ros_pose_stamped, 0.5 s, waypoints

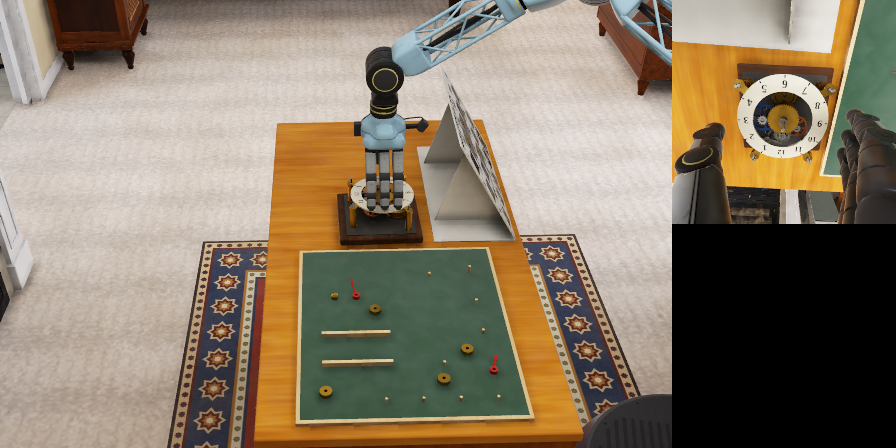R 837 -177 129, 0 -1 -100, -25 97 -1, 152, tips 0 -93 176, 30 91 178, 0 90 178, -30 91 178. Camera 600 1388 1205, 17 -78 -61, -98 -21 -1
pose: {position: {x: 0.8374, y: -0.1772, z: 0.1293}, orientation: {x: 0.124, y: -0.992, z: 0.003, w: 0.001}}
gripper: {position: 0.1523}
thumb: {thumb_x: 0.0000, thumb_y: -0.0927, thumb_z: 0.1758}
index: {index_x: 0.0303, index_y: 0.0905, index_z: 0.1782}
middle: {middle_x: 0.0000, middle_y: 0.0904, middle_z: 0.1785}
ring: {ring_x: -0.0303, ring_y: 0.0908, ring_z: 0.1781}

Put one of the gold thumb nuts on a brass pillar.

pose: {position: {x: 0.8371, y: -0.1727, z: 0.1559}, orientation: {x: 0.123, y: -0.992, z: 0.001, w: 0.004}}
thumb: {thumb_x: 0.0000, thumb_y: -0.0926, thumb_z: 0.1759}
index: {index_x: 0.0303, index_y: 0.0904, index_z: 0.1783}
middle: {middle_x: 0.0000, middle_y: 0.0904, middle_z: 0.1786}
ring: {ring_x: -0.0303, ring_y: 0.0907, ring_z: 0.1781}
